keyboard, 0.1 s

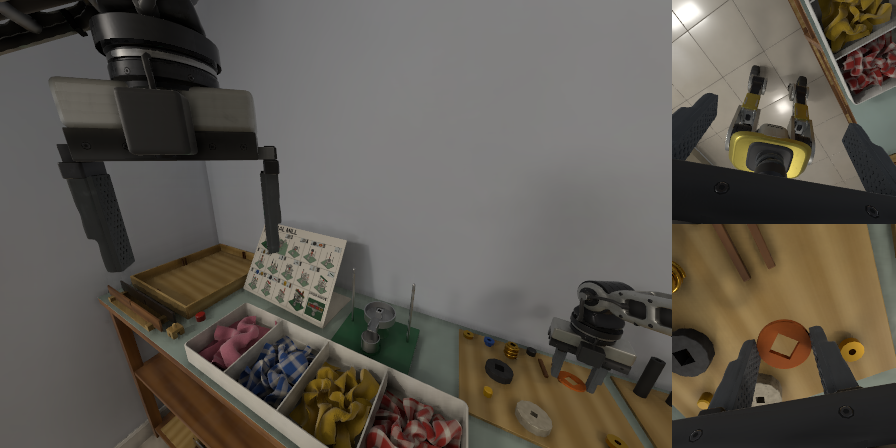R 523 473 371, 0 100 0, 77 0 -64, 44. L -119 78 184, 0 100 0, 96 0 29, 110. Base. Camera 1393, 0 30 95, 100 0 0

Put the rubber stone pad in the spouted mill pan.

R> a16 r16 w6 q2 x10
